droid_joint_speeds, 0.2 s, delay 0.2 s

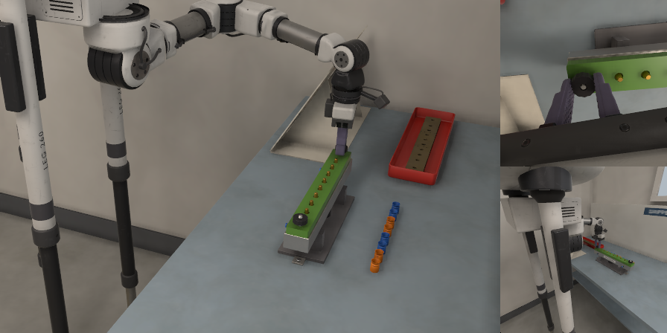R joints -80 95 95 104 86 84 150, 679 239 120, 0 0 -100, 12 -99 0, 27. Torso joints 686. Base. Camera 921 -1127 797, -29 83 -47, 94 34 3

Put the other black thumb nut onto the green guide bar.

[-0.01, 0.00, 0.00, 0.01, 0.00, 0.00, 0.00, 0.62, 0.000, 0.000, 0.000, 0.00]
